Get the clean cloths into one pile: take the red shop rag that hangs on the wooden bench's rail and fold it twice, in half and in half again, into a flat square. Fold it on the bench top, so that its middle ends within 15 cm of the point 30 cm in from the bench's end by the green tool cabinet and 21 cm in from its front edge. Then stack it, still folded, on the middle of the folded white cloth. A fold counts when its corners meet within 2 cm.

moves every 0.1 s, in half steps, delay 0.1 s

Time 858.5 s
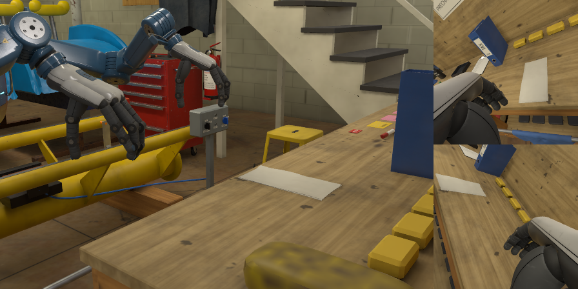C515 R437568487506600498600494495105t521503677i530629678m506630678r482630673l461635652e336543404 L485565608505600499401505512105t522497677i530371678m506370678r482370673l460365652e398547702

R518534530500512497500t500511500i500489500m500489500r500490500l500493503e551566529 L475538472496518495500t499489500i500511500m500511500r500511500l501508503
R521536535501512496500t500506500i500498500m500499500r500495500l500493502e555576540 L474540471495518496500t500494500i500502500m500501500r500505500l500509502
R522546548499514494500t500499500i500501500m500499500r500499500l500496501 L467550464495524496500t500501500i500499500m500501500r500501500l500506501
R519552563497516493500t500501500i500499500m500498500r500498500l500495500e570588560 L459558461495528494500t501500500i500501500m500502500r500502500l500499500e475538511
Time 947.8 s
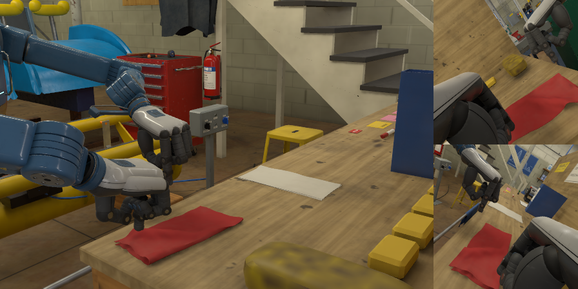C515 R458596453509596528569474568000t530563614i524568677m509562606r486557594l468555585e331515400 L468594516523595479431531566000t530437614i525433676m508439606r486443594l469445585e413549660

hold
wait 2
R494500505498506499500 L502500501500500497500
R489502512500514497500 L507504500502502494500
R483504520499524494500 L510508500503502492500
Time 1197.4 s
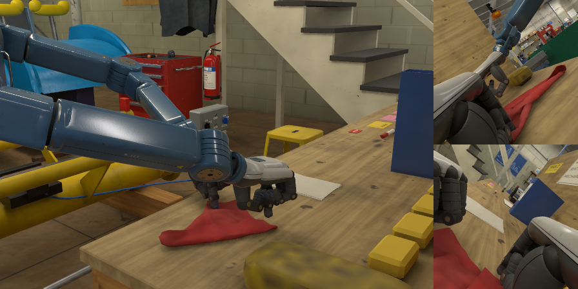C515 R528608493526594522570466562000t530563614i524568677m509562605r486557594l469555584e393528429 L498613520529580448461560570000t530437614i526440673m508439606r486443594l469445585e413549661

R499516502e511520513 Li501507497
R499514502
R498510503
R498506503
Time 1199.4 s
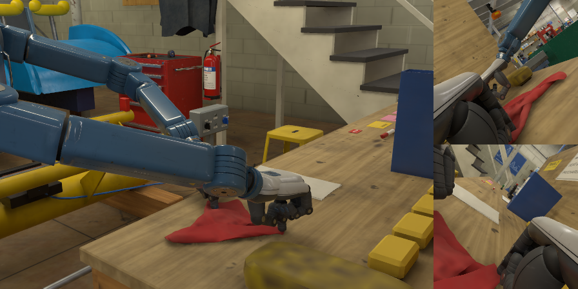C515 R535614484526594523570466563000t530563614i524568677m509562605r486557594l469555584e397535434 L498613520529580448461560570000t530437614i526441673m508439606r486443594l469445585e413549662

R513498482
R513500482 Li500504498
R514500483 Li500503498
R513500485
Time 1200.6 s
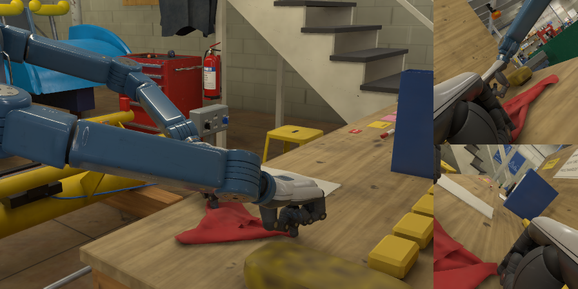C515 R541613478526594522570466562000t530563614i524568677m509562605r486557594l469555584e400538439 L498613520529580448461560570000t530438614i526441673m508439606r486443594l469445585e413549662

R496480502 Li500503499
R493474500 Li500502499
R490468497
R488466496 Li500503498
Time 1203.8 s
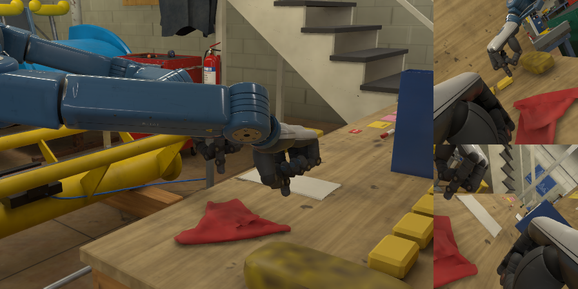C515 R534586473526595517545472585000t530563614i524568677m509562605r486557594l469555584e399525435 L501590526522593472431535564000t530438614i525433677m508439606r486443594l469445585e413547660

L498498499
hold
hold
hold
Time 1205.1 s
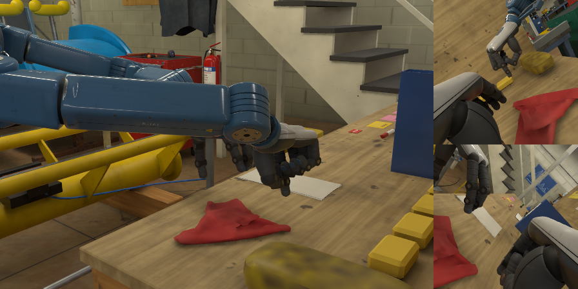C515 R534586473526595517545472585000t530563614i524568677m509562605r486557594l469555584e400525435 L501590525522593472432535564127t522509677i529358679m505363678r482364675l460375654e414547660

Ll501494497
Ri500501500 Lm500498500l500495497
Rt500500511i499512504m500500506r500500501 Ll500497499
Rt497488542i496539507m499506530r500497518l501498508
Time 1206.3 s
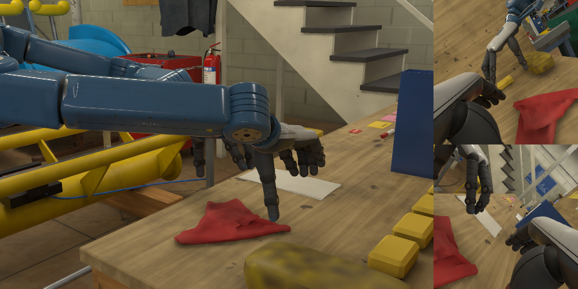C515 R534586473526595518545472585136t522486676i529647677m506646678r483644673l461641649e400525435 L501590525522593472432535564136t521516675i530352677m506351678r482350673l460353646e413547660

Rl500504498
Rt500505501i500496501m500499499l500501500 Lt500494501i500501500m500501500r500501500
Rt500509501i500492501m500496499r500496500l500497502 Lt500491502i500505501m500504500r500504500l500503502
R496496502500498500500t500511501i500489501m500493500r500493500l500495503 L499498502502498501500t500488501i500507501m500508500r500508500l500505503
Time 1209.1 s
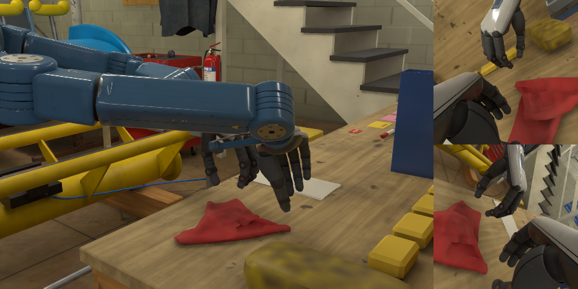C515 R534593478528595511504487599037t522539676i530595678m506597678r483598673l461605655e411526449 L506599525509599492413512549056t521472677i530395678m505395678r483394673l460391655e417540642

R495502506494490498500m500499499 L502502501503494502500
R494502508494490498500m500499500 L503502502503494502500
R494500508494490498500 L502506501504494505500
R494500508494492498500r500499500 L500504500505494504500
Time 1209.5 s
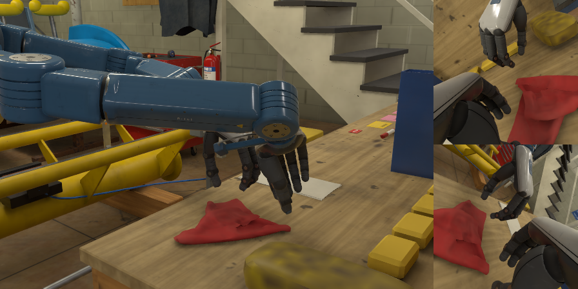C515 R534594479528595510496490599040t522536676i530597678m506597678r483598673l461601655e413526452 L507600525506600495411508545056t521472677i530395678m506395678r483394673l460391655e418537638

R495502506497492498500 L502502501505496504500
R495500506497492498500 L502502501503496502500
R494500505496492499500 L502500501502496501500
L500500500502496501500
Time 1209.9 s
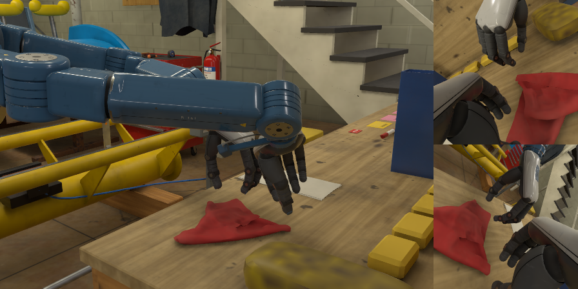C515 R534595479529595509490494599040t522536676i530597678m506597678r483598673l461601655e415526455 L508601525503600498409503542056t521472677i530395678m506395678r483394673l460391655e417536634

R494496505498498499500 L499498502
R495496504
hold
hold
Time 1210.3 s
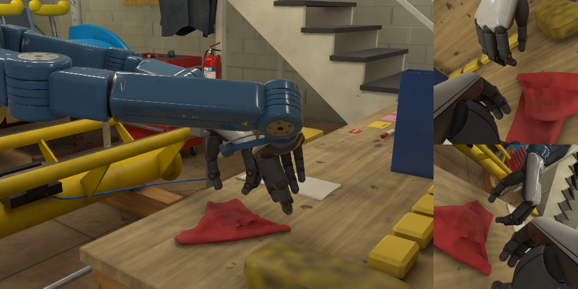C515 R534595480529595509487495599040t522536676i530597678m506597678r483598673l461601655e415526456 L508602525502600499408502540056t521472677i530395678m506395678r483394673l460391655e417536632

hold
hold
R493496503
R490496503
hold
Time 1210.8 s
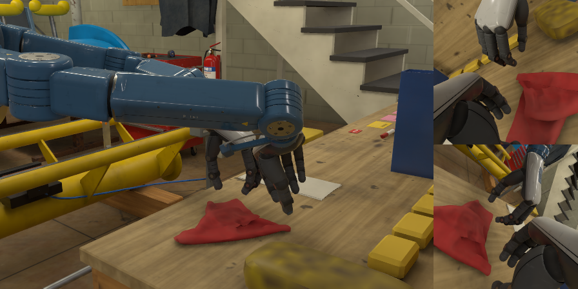C515 R534595480529595509487495599040t522536676i530597678m506597678r483598673l461601655e415526456 L508602525502600499408502540056t521472677i530395678m506395678r483394673l460391655e417536632

hold
hold
L498510503
L498524503
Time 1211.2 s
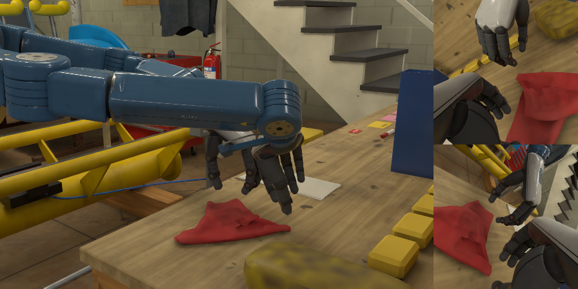C515 R533595480529595509487495599040t522536676i530597678m506597678r483598673l461601655e415526455 L508602525502600499408502540056t521472677i530395678m506395678r483394673l460391655e417536632

L496536505
L496540505
L498536503e494518481
L498528503
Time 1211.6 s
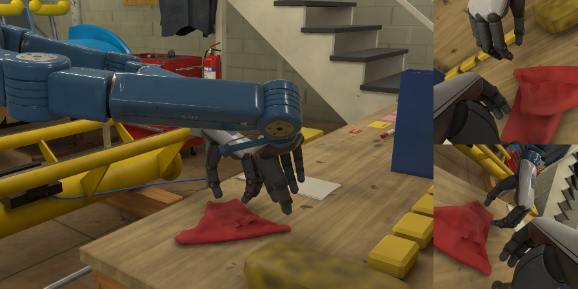C515 R533595480529595509487495599040t522536676i530597678m506597678r483598673l461601655e415526455 L508609525502600499408502540056t521472677i530395678m506395678r483394673l460391655e416540632

L496516502
L496518502
hold
hold
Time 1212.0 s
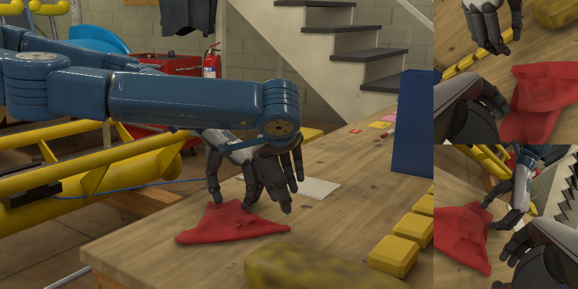C515 R533595480529595509487495599040t522536676i530597678m506597678r483598673l461601655e415526455 L508612525501600499408501540056t521472676i530395678m506395678r483394673l460391655e416541631

Lt500499500i500502500m500501500r500502500l500501500
Lt500496500i500505500m500505500r500506500l500504500
Li500505500
Li500505500m500505500r500506500l501504500
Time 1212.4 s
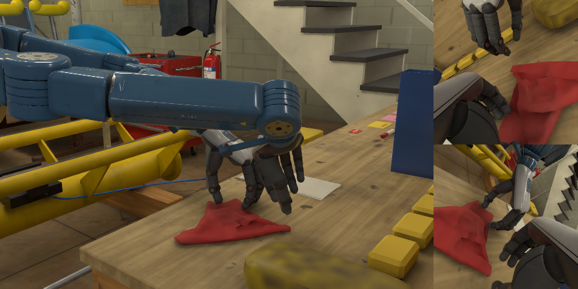C515 R533595480529595509487495599040t522536676i530597678m506597678r483598673l461601655e415526455 L508612525501600499408501540055t521472676i530396678m506396678r483396673l460392655e416541630

Li500505500m500505500r500506500l501505500
Li500505500m500505500r500506500
Lt501495500i500506500m500505500r500506500l500504500
Li500506500m500505500r500506500l500505500
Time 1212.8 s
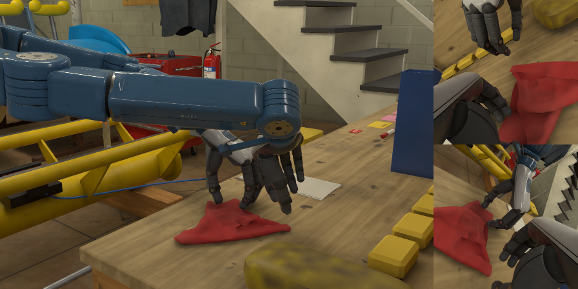C515 R533595480529595509487495599040t522536676i530597678m506597678r483598673l461601655e415526455 L508612525501600499408501540048t520472676i529402678m506403678r483404673l461398655e416541630

Li500506500m500505500r500506500
Lt501494500i500506500m500505500r500506500l500505500
Lt501493500i500506500m500505500r500506500l500505500
Li500506500m500505500r500506500l500505500
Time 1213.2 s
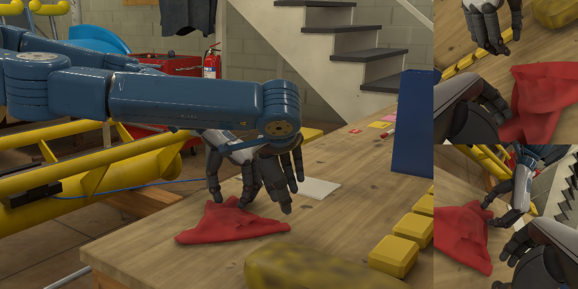C515 R533595480529595509487495599040t522536676i530597678m506597678r483598673l461601655e415526455 L508612525501600499408501540042t520472677i529408678m506409678r483412673l461403655e416541630

Lt501492500i500506500m500505500r500506500l500506500
Lt501491500i500506500m500505500r500506500l500506500
Lt501490500i500507500m500505500r500506500l500506500
Lt501489499i500507499m500505500r500506500l500506500
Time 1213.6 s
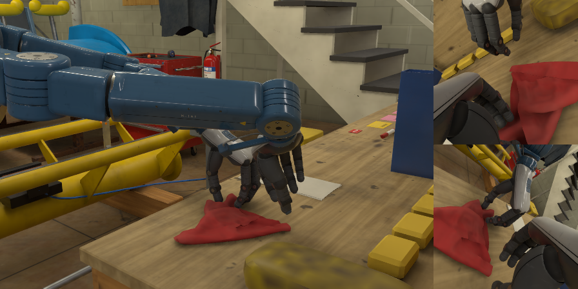C515 R533595480529595509487495599040t522536676i530597678m506597678r483598673l461601655e415526456 L508612525500600499408501540034t521471677i529415679m506416678r483419673l461411655e416541630

Lt501488499i500507499m500505500r500506500l500506500
Lt501487499i500506500m500505500r500506499l500506500
Lm500505500r500505499l500506500
Lt501485499i500505500m500505500l500506500
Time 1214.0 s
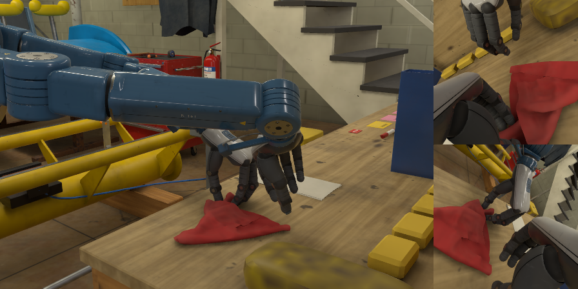C515 R533595480529595509487495599040t522536676i530597678m506597678r483598673l461601655e415526456 L508612525500600499408500540025t521469678i529423678m506422678r483427673l461418655e416541630

Lt501484499i500506499m500505500l500506500
Lt501483498m500505500l501505500
Lt501481498m500504500
Lt501481498
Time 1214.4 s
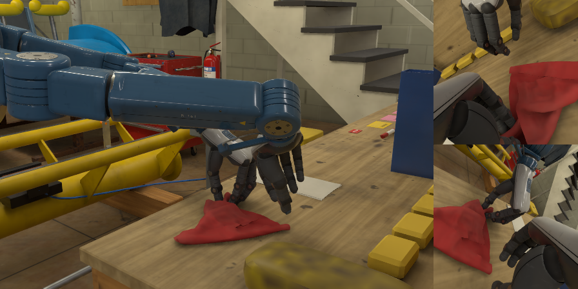C515 R533595480529595509487495599040t522536676i530597678m506597678r483598673l461601655e415526456 L508612525499600500408500540016t520466679i529429678m506428678r483430672l460426656e416541630

Lt501483498
Lt501482498
Lt501483498
Lt501484498
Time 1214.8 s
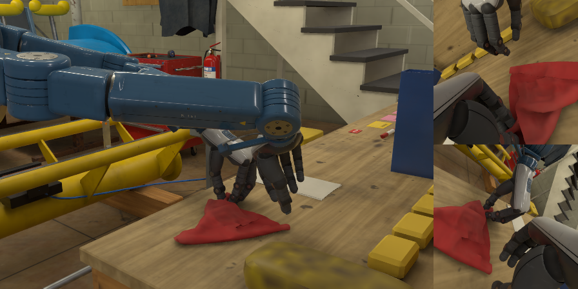C515 R533595480529595509487495599040t522536676i530597678m506597678r483598673l461601655e415526456 L508612525500600499408500540006t520458679i529430678m506430678r483430672l461427656e416541630

Lt501483498
R499498502 Lt501484498i500499501
Lt501483498
Lt502482495i500503499m500502499
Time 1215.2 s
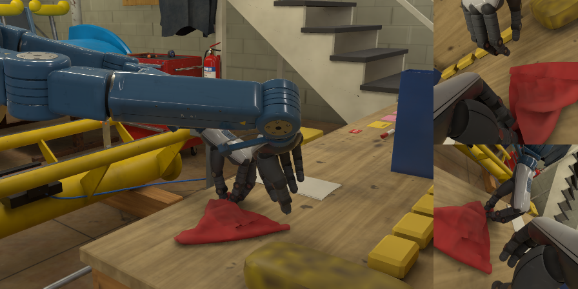C515 R533595480529595509487495599040t522536676i530597678m506597678r483598673l461601655e416526456 L508612525500600499408500540001t520452680i529430678m506430678r483430672l461427656e416541630

Lt503473491i499510496m500505497
Lt504463486i499515494m500507496
Lt504461486i498516494
Lt504462486m501507497
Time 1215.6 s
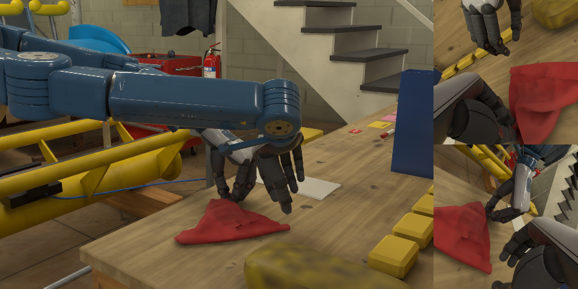C515 R533595480529595509487495599040t522536676i530597678m506597678r483598673l461601655e416526456 L508612525500600499408501540000t520448679i530430678m506431677r483430672l461427656e416541630

hold
hold
hold
hold
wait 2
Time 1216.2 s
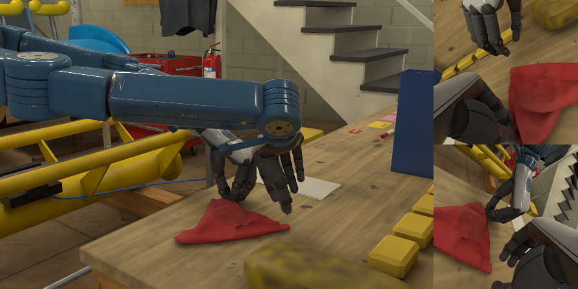C515 R533595480529595509487495599040t522536676i530597678m506597678r483598673l461601655e416526456 L508612525501600499408501540000t519447679i528430678m506431678r483430672l461427656e416541630

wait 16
L499512504
L498504506
L498496506
L499486504
L498476503
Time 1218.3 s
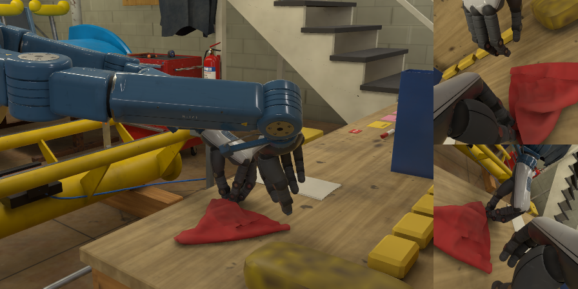C515 R534595480529595509487495599040t522536676i530597678m506597678r483598673l461601655e415526456 L508612525501600499408501540000t519447679i528430678m506430678r483430672l461427656e416541631

L496472502
L496482502
L496492502
hold
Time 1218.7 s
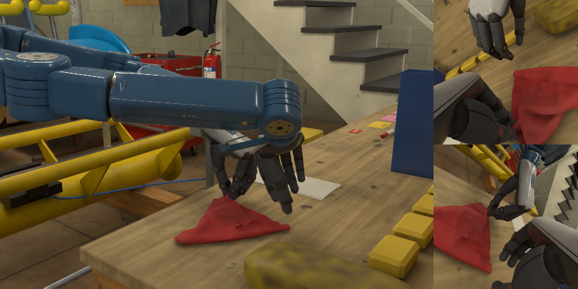C515 R533595480529595509487495599040t522536676i530597678m506597678r483598673l461601655e415526455 L508608525502600499408502540000t519447679i528430678m506430678r483430672l461427656e417539632

hold
hold
hold
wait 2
L499498504
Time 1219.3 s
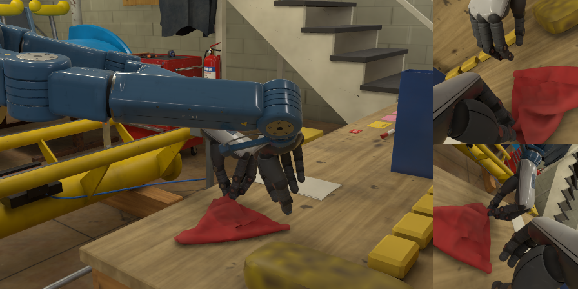C515 R533595480529595509487495599040t522536676i530597678m506597678r483598673l461601655e415526455 L508608525502600499408502540000t519447679i528430678m506430678r483430672l461427656e417539632

hold
hold
L496496502
hold
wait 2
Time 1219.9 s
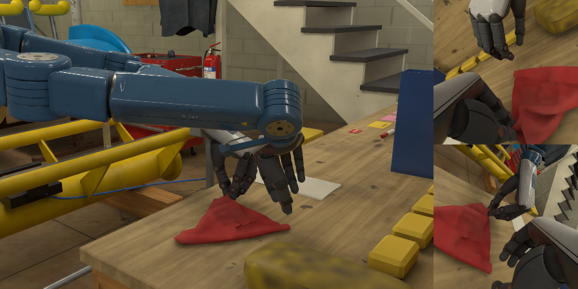C515 R533595480529595509487495599040t522536676i530597678m506597678r483598673l461601655e415526455 L508607525502600499408502540000t519447679i528430678m506430678r483430672l461427656e417539632

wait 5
R493498507499500502500 L494498505
R490498510500498503500 L491498509
R489500519500498503500e521500530 L489498515
R485502524499498504500 L484498518
R483500527499496504500 L482500522e501500516
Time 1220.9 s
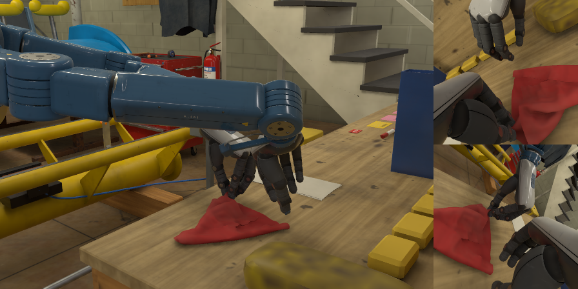C515 R533596482527596509486494599040t522536676i530597678m506597678r483598673l461601655e416526456 L507608527502600499408502540000t519447679i528430678m506430678r483430672l461427656e417540635

R481502530501496506500 L481500523
R482506532500498507500 L481498523
R482506532500496507500 L481500523
R483504530501496506500 L484500523
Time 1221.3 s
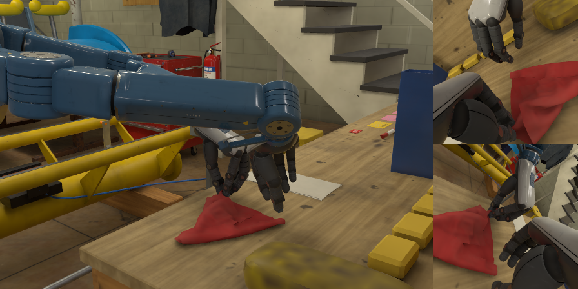C515 R529597487523597509484494599040t522536676i530597678m506597678r483598673l461601655e416526456 L504608531503600499408503540000t519447679i528430678m506430678r483430672l461427656e417540642

R484502526501498506500 L486500519
R487500518 L488498513
R491498513500498503500 L490498510
hold
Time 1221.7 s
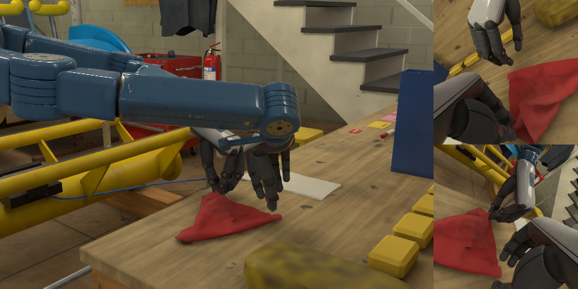C515 R527599493519598510483493598040t522536676i530597678m506597678r483598673l461601655e416526457 L501608535503600499408503540000t519447679i528430678m506430678r483430672l461427656e417541647

hold
hold
hold
hold
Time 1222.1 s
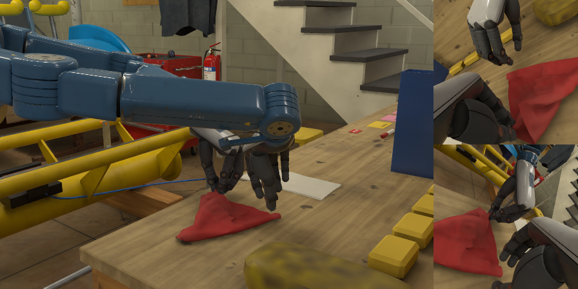C515 R527599493518598510482493598040t522536676i530597678m506597678r483598673l461601655e417527458 L500609536502600499408502540000t519447679i528430678m506430678r483430672l461427656e417541647

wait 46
R496502509500498497500
R498508516501496496500
R502514524502494494500
R506518529503492492500
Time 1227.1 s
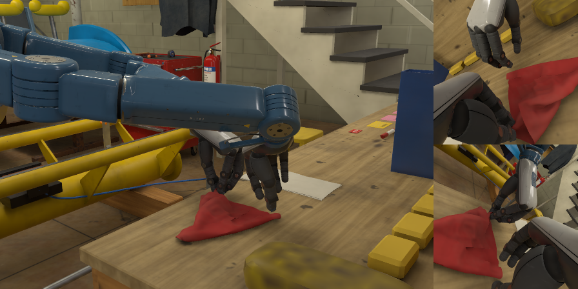C515 R527600495520597511480493598040t522536676i530597678m506597678r483598673l461601655e417527458 L500609536502600499408502540000t519447679i528430678m506430678r483430672l461427656e417541647

R507522532504490491500
R506520529503490490500
R502520524501492491500
R498518516501496496500
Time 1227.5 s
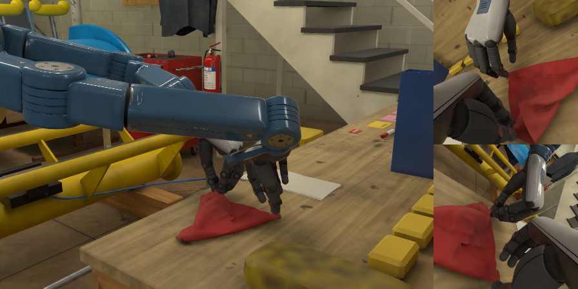C515 R530605502525596515472492596040t522536676i530597678m506597678r483598673l461601655e419531463 L501609536502600499408502540000t519447679i528430678m506430678r483430672l461427656e417541647

R497516508
R496516505
R495518504
R493516503
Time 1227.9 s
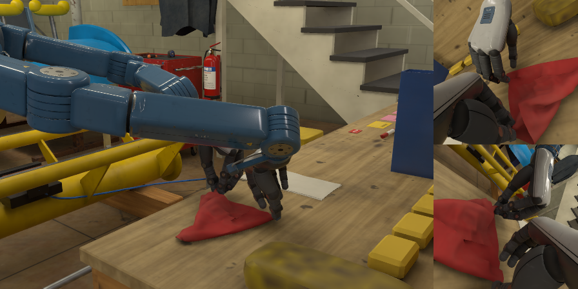C515 R530610503526595516471492595040t522536676i530597678m506597678r483598673l461601655e419534465 L500609536502600499408502540000t519447679i528430678m506430678r483430672l461427656e417541647

R494512501
R494506501
Rt500499501
R495506504
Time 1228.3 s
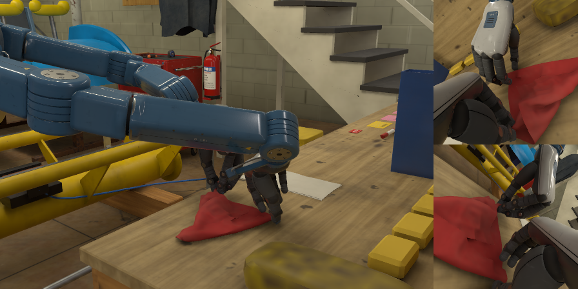C515 R530612503526595516471492595039t521537676i530597678m506597678r483598673l461601655e419535466 L500608536502600499408502540000t519447679i528430678m506430678r483430672l461427656e417541647

hold
hold
Rt501498501
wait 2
Rt502498501
hold
Rt502497501
hold
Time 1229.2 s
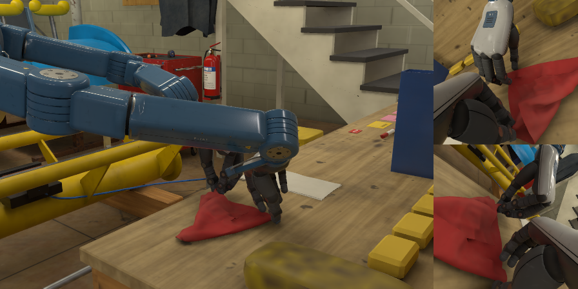C515 R530612503526595515471493596040t521537677i530597678m506597678r483598673l461601655e419535466 L500609536502600499408502540000t519447679i528430678m506430678r483430672l461427656e417541647

hold
R495506504t501499500m500499500r500499500l500499500
R495504504t500504500i500497500m500496500r500496500l500496500
R495504504t500505500i500496500m500495500r500495500l500495500e512502528
R495504506i500496500m500495500r500495500l500495500
R494504508503498500500t501506500i500496500m500495500r500495500l500495500
R493504510t501506500i500496500m500495500r500495500l500495500
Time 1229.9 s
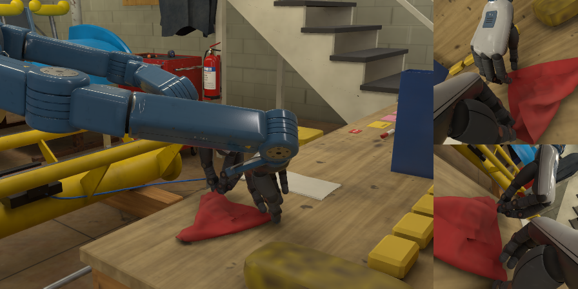C515 R530612503526595515471493596033t520539677i530594678m506592678r483593673l461596655e419534465 L500609535502600499408502540000t519447679i528430678m506430678r483430672l461427656e417541647

Rt502506500i500496500m500495500r500495500l500495500
R494502508t502507499i500496500m500495500r500495500l501495500
R493502510t502508499i500496500m500495500r500495500l501495500
Ri500496500m500495500r500495500l500495500
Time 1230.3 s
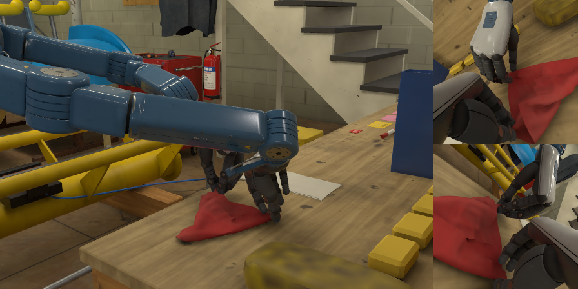C515 R530612503527595515471493595024t520543677i530589678m506586678r483586673l461590655e419534465 L500609536502600499408502540000t519447679i528430678m506430678r483430672l461427656e417541647

R493502507t502505500i500495500m500495500r500495500l500495500
Rt502505500i500495500m500495500r500495500l500495500
R493500507t502505500i500495500m500495500r500495500l500495500
R493502507t502506500i500495500m500495500r500495500l500495500
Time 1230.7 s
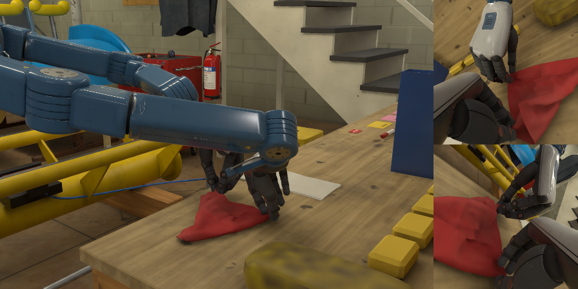C515 R530612504527595516471492595012t520548677i530583678m506580678r483580673l461584655e419534465 L500609536502600499408502540000t519447679i528430678m506430678r483430672l461427656e417541647

R493502507t501506500i500495500m500495500r500495500l500495500
R493502507t501506500i500495500m500494500r500495500l500495500
Rt501506500i500494500m500494500r500495500l500495500
Rt501506500i500495500l500496500
